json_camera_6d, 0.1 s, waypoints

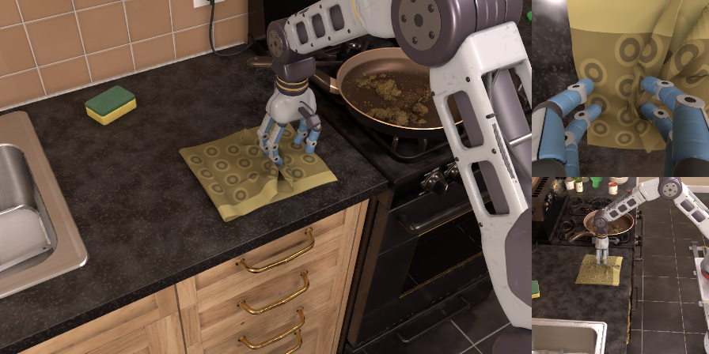R 46 -60 1130, -2 72 70, -87 34 -37, 57, tips 18 -39 150, 18 34 150, -18 35 150, -18 -34 150. Base. Camera 772, 2 -72 -69
{"arm": {"position": [0.046, -0.060, 1.130], "rotation": [0.500, 0.608, -0.617, -0.866, 0.338, -0.369], "gripper": 0.057, "thumb": [0.018, -0.039, 0.150], "index": [0.018, 0.034, 0.150], "middle": [-0.018, 0.035, 0.150], "ring": [-0.018, -0.034, 0.150]}, "base": [0.000, 0.000, 0.000]}

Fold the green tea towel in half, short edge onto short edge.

{"arm": {"position": [0.046, -0.061, 1.129], "rotation": [0.500, 0.608, -0.616, -0.866, 0.338, -0.368], "gripper": 0.111, "thumb": [0.019, -0.064, 0.146], "index": [0.018, 0.063, 0.147], "middle": [-0.018, 0.066, 0.146], "ring": [-0.018, -0.066, 0.147]}, "base": [0.000, -0.001, 0.000]}
